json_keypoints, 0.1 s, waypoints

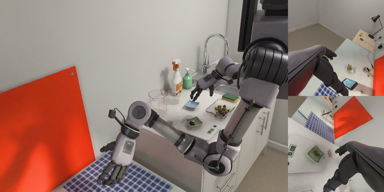R 296 -324 176, 24 -22 -95, 76 65 3, 96, tips 15 -12 123, 26 104 125, 5 106 126, -11 40 66, -27 38 59. L 504 412 267, 72 10 -69, 43 -84 32, 96, tips 15 12 123, 26 -105 124, 5 -106 125, -16 -106 122, -40 -102 103. Base. Camera 99 924 851, 36 -81 -47, -93 -37 -7
{"right": {"points": [267.4, -297.2, 289.4, 251.9, -361.9, 173.9, 339.6, -286.0, 177.9], "thumb": [15.4, -12.2, 122.8], "index": [25.8, 104.3, 124.8], "middle": [5.0, 106.5, 125.6], "ring": [-11.3, 40.3, 66.0], "little": [-27.1, 37.7, 59.4]}, "left": {"points": [417.7, 399.6, 349.8, 528.8, 363.0, 285.9, 478.8, 460.8, 248.4], "thumb": [15.0, 12.0, 123.1], "index": [25.9, -105.4, 124.4], "middle": [5.0, -106.2, 125.3], "ring": [-16.1, -106.3, 121.7], "little": [-39.7, -102.0, 103.2]}, "base": [0.0, 0.0, 0.000]}

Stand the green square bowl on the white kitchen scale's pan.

{"done": true}
